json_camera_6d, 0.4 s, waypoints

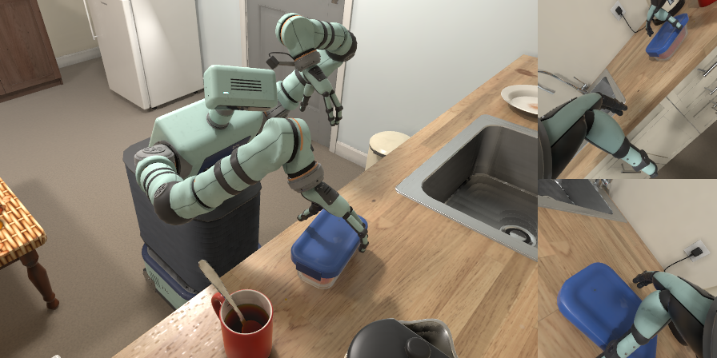R 116 102 766, 0 80 60, 83 33 -44, 81, tips 13 -25 95, 18 103 95, 4 104 96. L 121 -158 1007, 0 80 60, -71 -42 56, 81, tips 13 10 103, 18 -89 104, 3 -90 105. Camera 616, 0 -80 -60
{"right": {"position": [0.116, 0.102, 0.766], "rotation": [0.553, -0.500, 0.666, 0.833, 0.331, -0.443], "gripper": 0.081, "thumb": [0.013, -0.025, 0.095], "index": [0.018, 0.103, 0.095], "middle": [0.004, 0.104, 0.096]}, "left": {"position": [0.121, -0.158, 1.007], "rotation": [-0.701, 0.430, -0.569, -0.713, -0.424, 0.559], "gripper": 0.081, "thumb": [0.013, 0.010, 0.103], "index": [0.018, -0.089, 0.104], "middle": [0.003, -0.090, 0.105]}}

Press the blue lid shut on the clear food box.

{"right": {"position": [0.094, 0.033, 0.739], "rotation": [0.553, -0.499, 0.667, 0.833, 0.331, -0.443], "gripper": 0.081, "thumb": [0.013, -0.026, 0.094], "index": [0.018, 0.103, 0.096], "middle": [0.004, 0.104, 0.096]}, "left": {"position": [0.121, -0.159, 1.008], "rotation": [-0.702, 0.429, -0.569, -0.713, -0.424, 0.559], "gripper": 0.081, "thumb": [0.013, 0.010, 0.103], "index": [0.018, -0.089, 0.104], "middle": [0.003, -0.090, 0.105]}}
